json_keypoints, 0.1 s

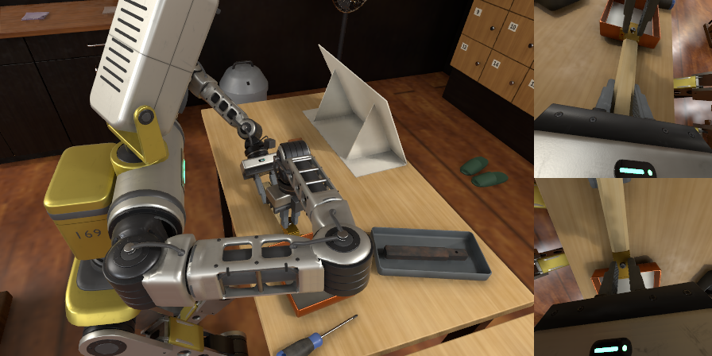R 344 12 64, 1 -1 -100, 96 28 0, 18. L 321 131 34, 16 -81 -57, -98 -19 0, 29. Base. Camera 177 -550 732, 14 73 -67, 98 -18 1
{"right": {"points": [343.3, 12.5, 183.8, 325.9, 6.3, 63.7, 362.4, 17.1, 63.9]}, "left": {"points": [301.6, 227.3, 102.1, 296.4, 125.9, 33.6, 344.7, 135.3, 33.7]}, "base": [0.0, 0.0, 0.000]}

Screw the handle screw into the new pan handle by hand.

{"right": {"points": [343.1, 11.5, 183.8, 328.7, 6.1, 63.7, 359.3, 15.4, 63.9]}, "left": {"points": [301.6, 227.3, 102.2, 310.4, 128.6, 33.8, 330.4, 132.4, 33.8]}, "base": [-0.1, 0.0, 0.000]}
